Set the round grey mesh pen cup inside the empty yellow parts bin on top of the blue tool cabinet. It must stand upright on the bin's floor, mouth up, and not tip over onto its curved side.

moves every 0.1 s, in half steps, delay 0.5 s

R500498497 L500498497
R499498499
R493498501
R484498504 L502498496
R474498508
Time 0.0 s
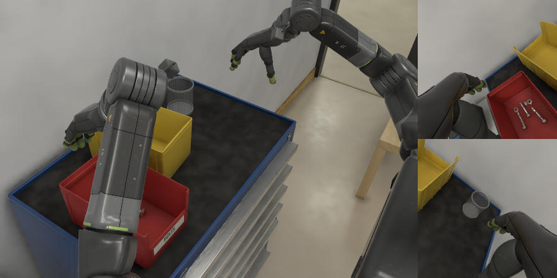C541 R539641477499600499414500552096t515488623i521606624m504606625r487607622l472604602e626633464 L460630390501600501583500444096t515512623i521394624m504394625r487393622l472396602e475626308

R466500510
R457500513
R450502517
R444502520
R439506522
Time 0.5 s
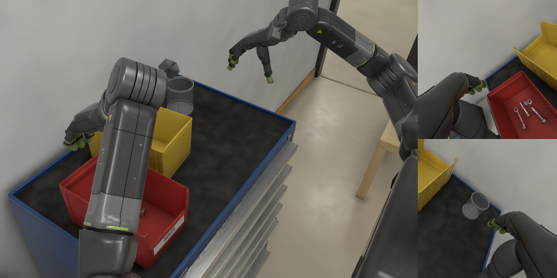C541 R537642479500600499414500552096t515488623i521606624m504606625r487607622l472604602e623633464 L460630390501600501583500444096t515512623i521394624m504394625r487393622l472396602e475626308

R437506524
R436508525
R431510526
R431514526
R433516525
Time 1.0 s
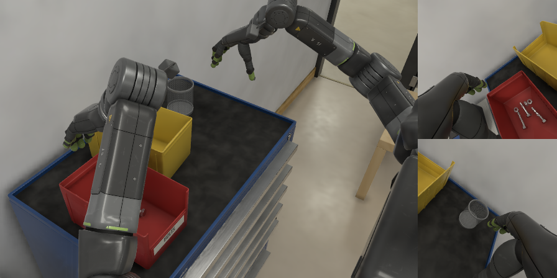C541 R523643484500600499414500552096t515488623i521606624m504606625r487607622l472604602e610633464 L460630390501600501583500444096t515512623i521394624m504394625r487393622l472396602e475626308

R437518524
R441520522
R447522520
R453522517
R461522514
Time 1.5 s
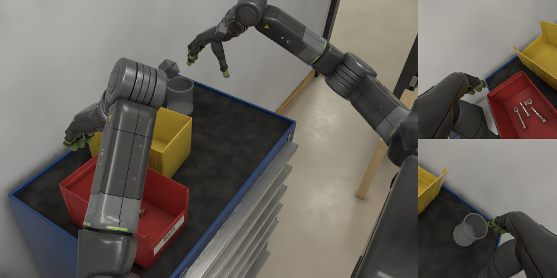C541 R506647491500600499414501552096t515488623i521606624m504606625r487607622l472604602e593632461 L460630390501600501583500444096t515512623i521394624m504394625r487393622l472396602e475626308

R471520510
R480516508
R487512504
R494506500
R497502497
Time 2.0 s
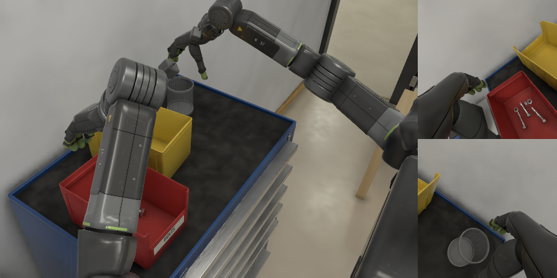C541 R493653496500600499414501552096t515488623i521606624m504606625r487607622l472604602e579630456 L460630390501600501583500444096t515512623i521394624m504394625r487393622l472396602e475626308

hold
hold
hold
hold
hold
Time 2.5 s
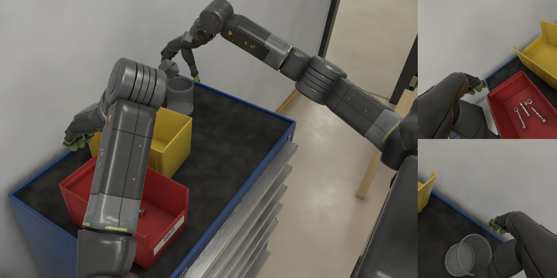C541 R490656498500600499414500552096t515488623i521606624m504606625r487607622l472604602e576630454 L460630390501600501583500444096t515512623i521394624m504394625r487393622l472396602e475626308

R503494494
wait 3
R502502496
R502508496
R500518497
R499524496
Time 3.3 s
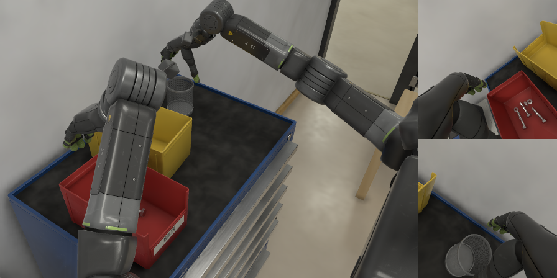C541 R490656498500600499414500552096t515488623i521606624m504606625r487607622l472604602e576630454 L460630390501600501583500444096t515512623i521394624m504394625r487393622l472396602e475626308

R499530496
R499534496
R500534497
R500528497
R500522497
R500512497
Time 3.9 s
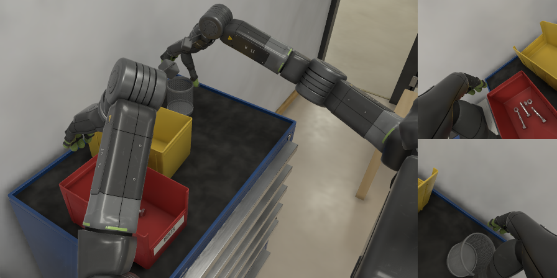C541 R489661497500600499414500552096t515488623i521606624m504606625r487607622l472604602e577633454 L460630390501600501583500444096t515512623i521394624m504394625r487393622l472396602e475626308

R500506497
hold
hold
hold
Rt500505501i500495501m500494500r500495500l500496502
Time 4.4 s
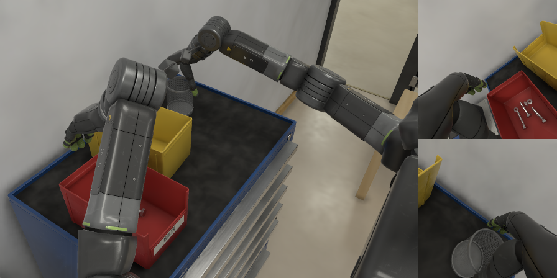C541 R489668497500600499414500552096t515488623i521606624m504606625r487607622l472604602e577637454 L460630390501600501583500444096t515512623i521394624m504394625r487393622l472396602e475626308

Rt500511501i500489501m500489500r500489500l500492504
Rt500511501i500488501m500488500r500488500l500493504
Rt500511500i500489500m500488500r500488500l500495502
Rt500504500i500499500m500499500r500494500l501495502
Rt500501500i500500499m500499500r500499500l500502499
Rt500505500i500498500m500498500r500496500l500499501
Rt500511501i500494501m500496500r500498500l500496502
